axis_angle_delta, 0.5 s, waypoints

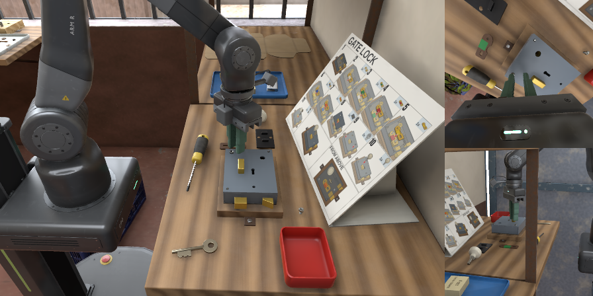R 437 53 89, 0 1 -100, 64 -76 0, 18. Camera 436 -558 537, -4 80 -60, 100 4 -1

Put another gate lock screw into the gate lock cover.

position: 8.5 -7.7 0.6; rotation: -0.01 0.00 1.00 55.8
